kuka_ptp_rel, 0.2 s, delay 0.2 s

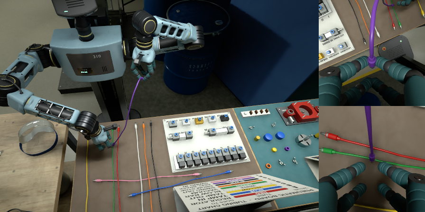R joints 107 13 -113 90 114 -64 58, 447 30 937, -5 15 -99, 98 19 -2, 17, tips 19 -17 131, 19 17 131, -19 17 131, -19 -16 131. L joints 141 71 -88 126 -49 111 -50, 293 239 1209, 14 -7 -99, -43 -90 0, 5, tips 19 11 130, 19 -11 131, -19 -5 130, -19 5 129. Torso joints 687. Base. Camera 856 201 1786, -56 11 -82, 16 99 3

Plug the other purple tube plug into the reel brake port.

R: PTP_REL {A1 -0.09, A2 -0.14, A3 0.00, A4 -0.19, A5 0.00, A6 0.01, A7 -0.04}
L: GRIP(0.0)
